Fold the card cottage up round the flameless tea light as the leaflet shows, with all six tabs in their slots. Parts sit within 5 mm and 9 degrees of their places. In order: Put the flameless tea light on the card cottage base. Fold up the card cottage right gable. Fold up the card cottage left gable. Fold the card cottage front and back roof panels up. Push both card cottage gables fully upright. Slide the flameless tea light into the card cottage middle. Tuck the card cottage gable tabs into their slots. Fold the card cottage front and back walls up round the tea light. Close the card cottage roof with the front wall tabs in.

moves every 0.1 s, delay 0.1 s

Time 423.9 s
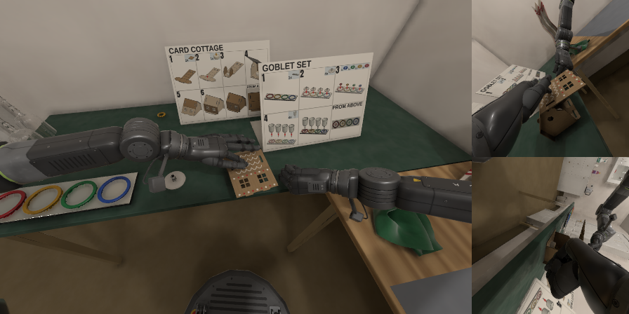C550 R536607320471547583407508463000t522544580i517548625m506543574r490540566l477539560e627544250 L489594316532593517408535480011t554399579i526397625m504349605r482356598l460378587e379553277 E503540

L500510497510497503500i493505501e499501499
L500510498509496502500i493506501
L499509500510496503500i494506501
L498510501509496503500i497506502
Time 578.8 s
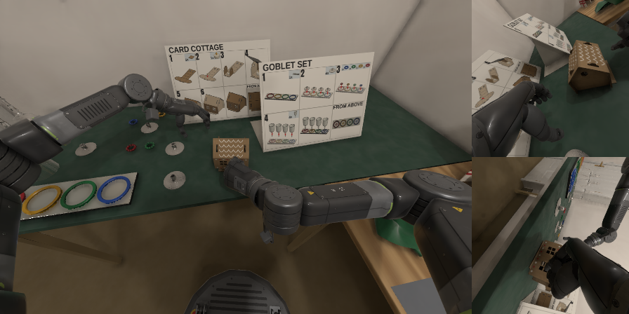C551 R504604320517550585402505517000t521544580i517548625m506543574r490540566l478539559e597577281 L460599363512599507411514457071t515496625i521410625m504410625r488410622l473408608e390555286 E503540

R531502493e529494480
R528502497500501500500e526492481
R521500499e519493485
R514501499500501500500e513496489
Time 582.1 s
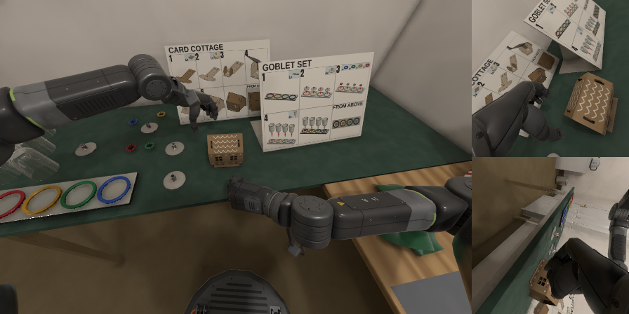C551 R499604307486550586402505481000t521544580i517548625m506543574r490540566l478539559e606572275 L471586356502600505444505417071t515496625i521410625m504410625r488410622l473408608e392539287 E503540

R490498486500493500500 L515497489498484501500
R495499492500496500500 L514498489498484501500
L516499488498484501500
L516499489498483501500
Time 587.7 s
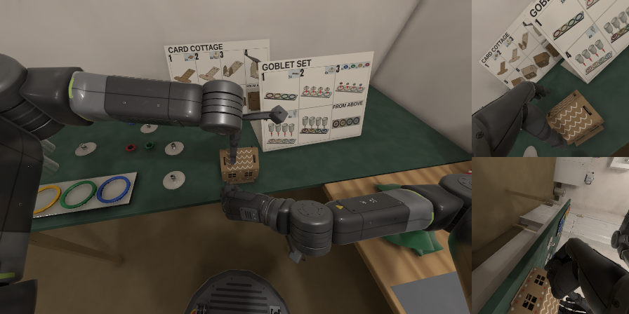C551 R495603302479550584404505473000t521544580i517548625m506543574r490540566l478539559e604572276 L492585331499600502499502400096t515513623i521396625m504394625r488394622l472398603e415530298 E503540

L457490507503516499500e447506473
L459497509502516499500e450511472
L463499510502516499500
L465500512502516499500
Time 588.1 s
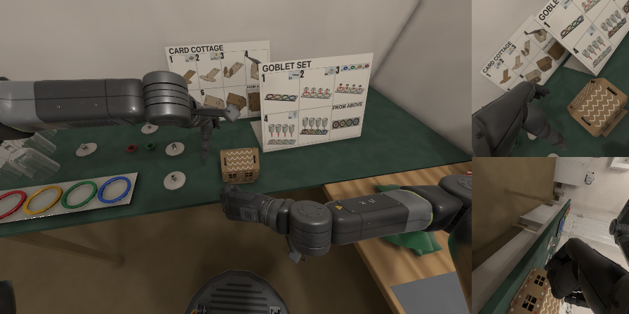C550 R495604302479550584404505473000t521544580i517548625m506543574r490540566l478539559e605573277 L476583335501600506478506403096t515512623i521396625m504394625r488394622l472398604e395532289 E503540

L468498513503516498500
L467497514503516498500
L466498514503516499500
L465498516503516499500
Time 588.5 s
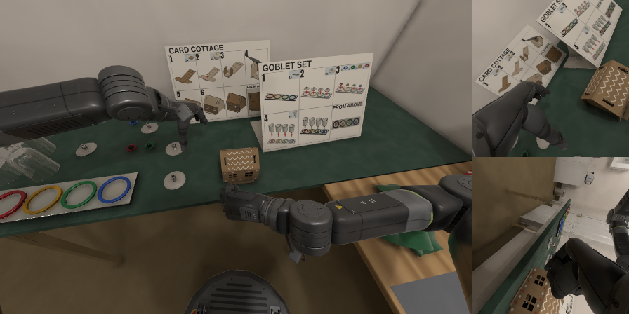C550 R495604302479550584404505473000t521544580i517548625m506543574r490540566l478539559e605572277 L462582341505599509455510411096t515512623i521396625m504394625r488394622l472398604e379538276 E503540

L465499517503516499500
L466500519502515498500
L467500521502515499500
L469499521502515499500
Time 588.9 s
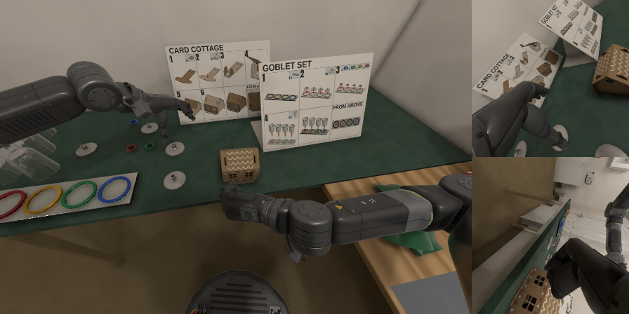C550 R495604302479550584404505473000t521544580i517548625m506543574r490540566l478539559e605572277 L450582347509599510440513421096t515512623i521396625m504394625r488394622l472398604e375542270 E503540

L474498518503514499500e498505498
L481498513502511499500
L488498509502507500500
L495498504501504500500
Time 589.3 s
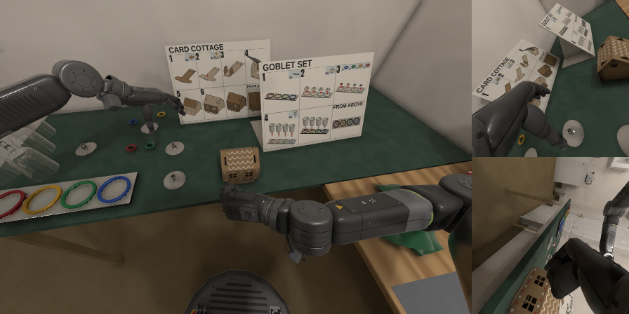C551 R495604302479550584404505473000t521544580i517548625m506543574r490540566l478539559e605572276 L440582354512599511427516434096t515512623i521396625m504394625r488394622l472398604e374544269 E503540

hold
hold
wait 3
L501499499
hold
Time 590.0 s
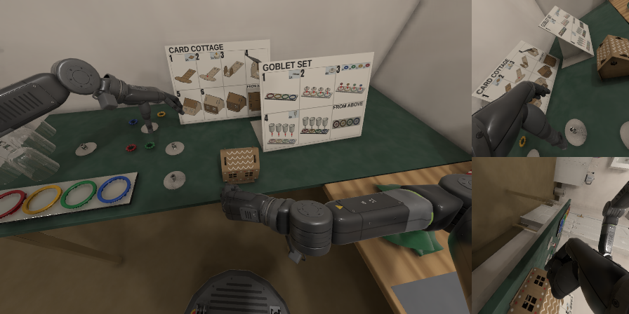C551 R495604302479550584404505473000t521544580i517548625m506543574r490540566l478539559e605572277 L440582355512599512426517435096t515512623i521396625m504394625r488394622l472398604e374544269 E503540

L501499499
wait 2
R496493497500499500500 L501499499
R491487494499498500500
R485479490499497500500
R482475487499496500500e481481520
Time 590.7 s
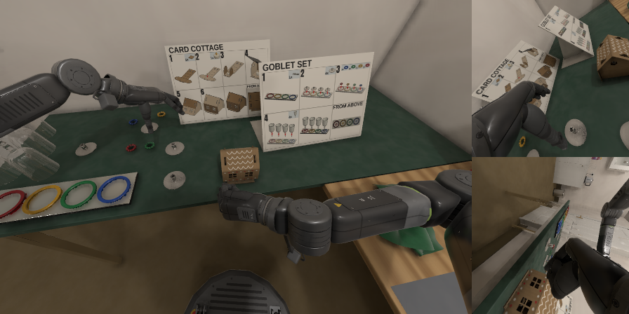C550 R493601301478551583404505471000t521544580i517548625m506543574r490540566l478539559e603571278 L440582355512599512426517435096t515512623i521396625m504394625r488394622l472398604e374544270 E503540

R480473486499495500500
R480473486499495500500
R481472488499496500500
R481472488499496500500
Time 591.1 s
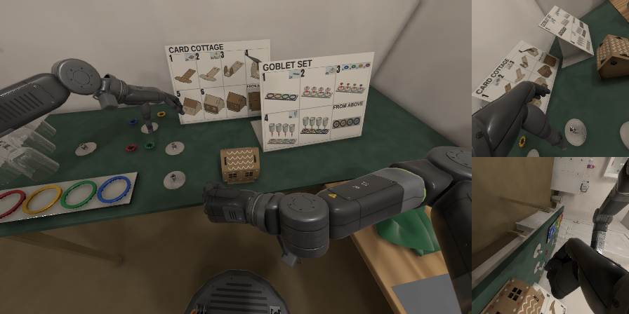C551 R485591295473552581406504465000t521544580i517548625m506543574r490540566l478539559e595564286 L440582355512599511426517435096t515512623i521396625m504394625r488394622l472398604e374544269 E503540

R483474489499496500500
R485478489499496500500
R489483490
R493487492500498500500
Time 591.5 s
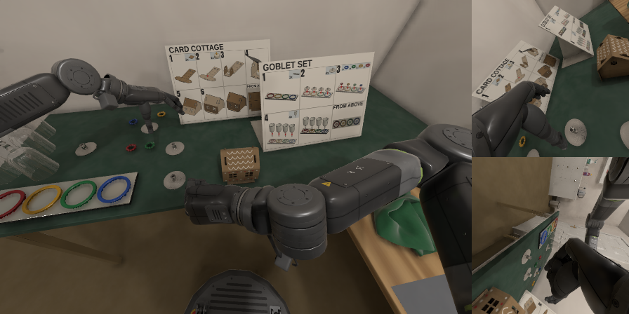C551 R478582292469553579408504461000t521544580i517548625m506543574r490540566l478539559e587555291 L440582355512599512426517435096t515512623i521396625m504394625r488394622l472398604e374544269 E503540

R497492495
hold
hold
hold
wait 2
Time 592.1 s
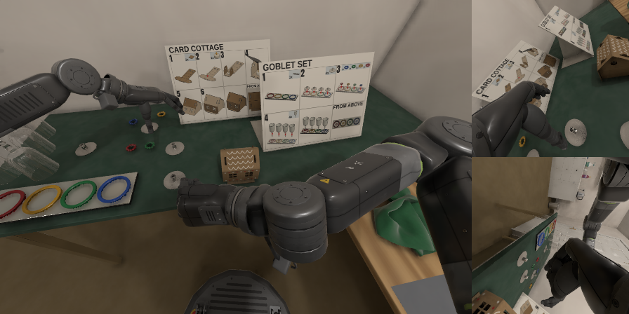C551 R476579290468553578409504460000t521544580i517548625m506543574r490540566l478539559e584553293 L440582355512599512426517435096t515512623i521396625m504394625r488394622l472398604e374544269 E503540

R502499499
hold
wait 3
Rt500500507i499508502m500500504r500500501
Rt498491529i499524504m499504521r500499514l500499504
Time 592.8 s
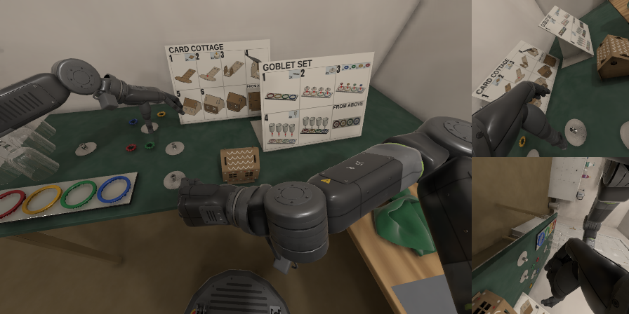C551 R477579290468553578409504460000t521544581i517549625m506543574r490540566l478539559e585553293 L440582355512599512426517435096t515512623i521396625m504394625r488394622l472398604e374544269 E503540

Rt496467542i501544502m498527543r499511539l500500526
Rt495449534i503542499m498552545r498547553l497524546
Rt497455515i504532496m499552528r498564539l492558540
Rt499475501i503517496m500534508r499548516l494560518
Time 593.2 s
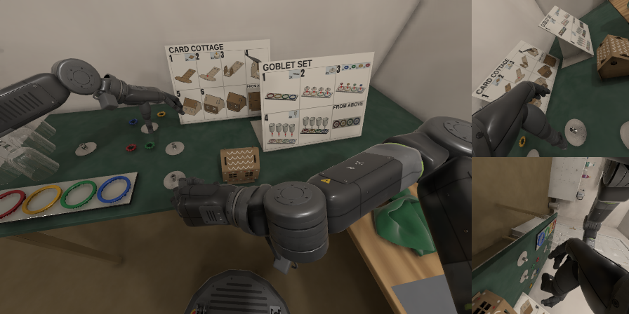C551 R477579290468553578409504460066t516506625i519594627m504579623r488565617l476548599e585553293 L440582355512599512426517435096t515512623i521396625m504394625r488394622l472398604e374544269 E503540

Rt499489498m500518500r500526500l498542495
Rr500510498l501513495
Rl501507497
Rl500505497
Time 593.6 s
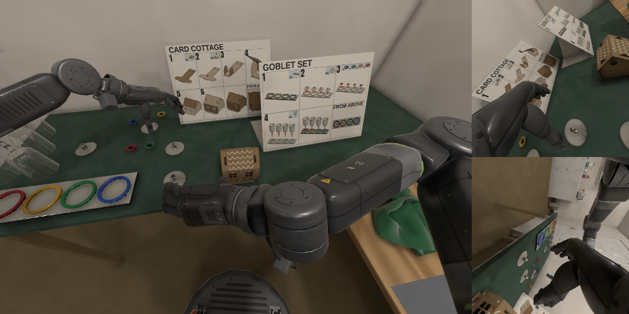C551 R477579290468553578409504460096t515489623i521603625m504606626r488605622l473600605e585553293 L440582355512599512426517435096t515512623i521396625m504394625r488394622l472398604e374544269 E503540

Rr500501500
hold
hold
hold
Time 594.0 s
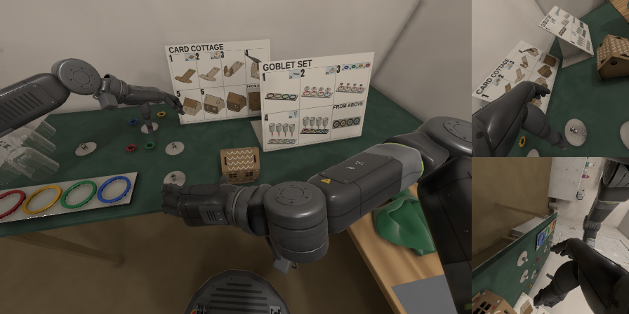C551 R477579290468553578409504460096t515488623i521602625m504606625r488607621l473602604e585553293 L440582355512599512426517435096t515512623i521396625m504394625r488394622l472398604e374544269 E503540

hold
hold
hold
hold
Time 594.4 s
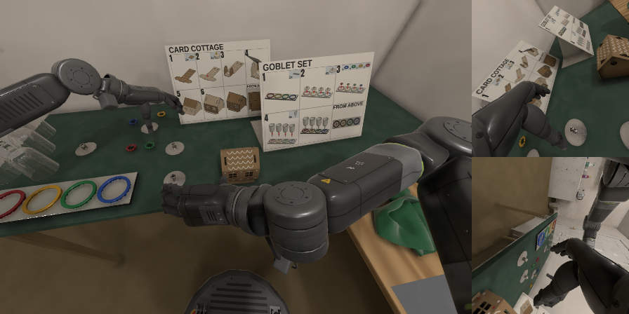C551 R477579290468553578409504460096t515488623i521602625m504606625r488607621l473602604e585553293 L440582355512599512426517435096t515512623i521396625m504394625r488394622l472398604e374544269 E503540

done
